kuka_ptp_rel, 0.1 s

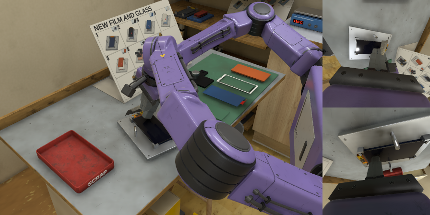R joints 117 41 62 100 -57 -56 17, 577 -94 45, 32 38 -87, -77 64 0, 0. L joints 123 21 74 89 -46 -82 -39, 546 -7 149, 29 -22 -93, 74 -56 37, 0. Torso joints 680. Base. Camera 287 637 654, 25 -76 -59, -95 -31 0

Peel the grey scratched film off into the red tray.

R: PTP_REL {A1 0.81, A2 1.67, A3 1.35, A4 0.08, A5 4.05, A6 -4.30, A7 -4.07}
L: PTP_REL {A1 -1.09, A2 1.16, A3 -0.14, A4 -2.10, A5 -1.28, A6 0.44, A7 -1.48}
SET_torso({t1 1.2})
